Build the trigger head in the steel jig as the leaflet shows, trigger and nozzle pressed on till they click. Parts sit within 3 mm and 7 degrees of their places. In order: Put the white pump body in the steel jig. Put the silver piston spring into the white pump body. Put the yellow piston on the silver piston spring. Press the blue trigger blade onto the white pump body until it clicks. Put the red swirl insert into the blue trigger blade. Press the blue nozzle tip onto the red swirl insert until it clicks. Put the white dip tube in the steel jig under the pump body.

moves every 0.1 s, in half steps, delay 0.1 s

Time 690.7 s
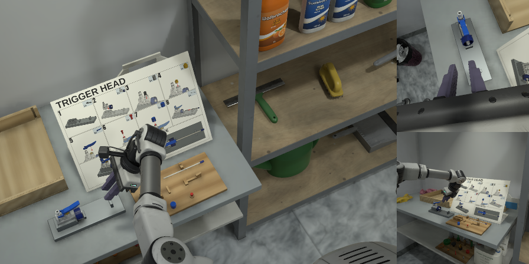C554 R424829434439577479467500595022e470770357

R606514527498508508500
R604518528497508506500
R602520529497506506500
R601524527497506506500
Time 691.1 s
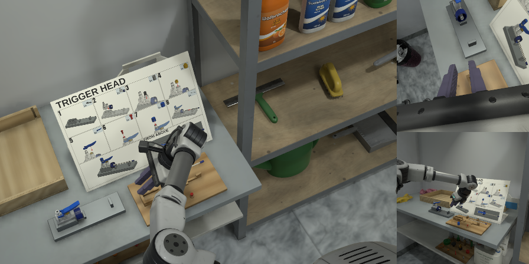C554 R445832439434573482473500596022e471770362

R598528526497508506500
R590528524499508505500e522502550
R579528521499506505500e525496548
R566526518499506505500e521506544
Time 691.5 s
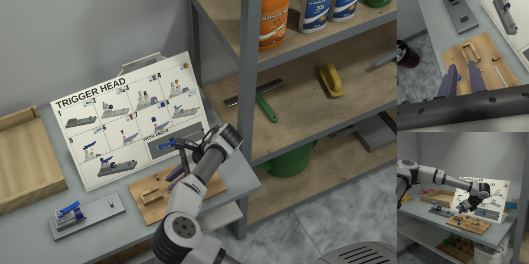C554 R465837445429569484478500598022e475770372

R555526515e514514536
R540524509499502503500
R525516507499502503500
R511508503
